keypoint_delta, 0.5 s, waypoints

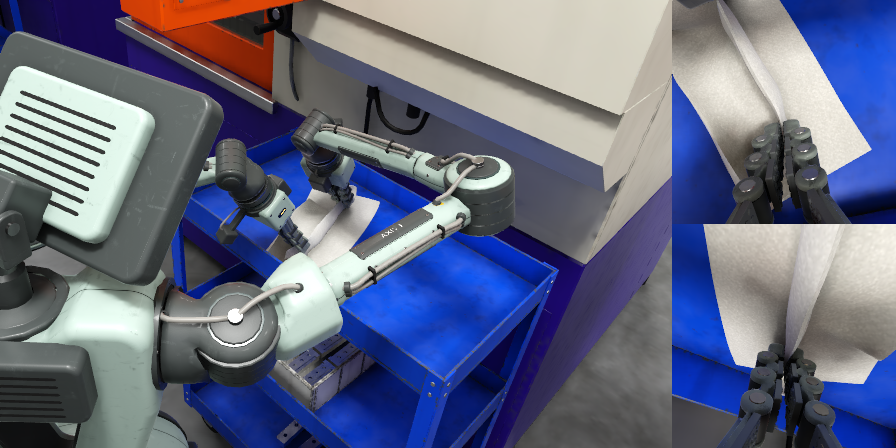R 81 687 1009, 30 84 46, -89 6 46, 2. L -2 686 855, 44 83 34, 73 -11 -67, 2. Camera 1450, 6 60 80, 100 -10 0

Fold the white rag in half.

R503495500499499499507499495 L498498499500500501507499495
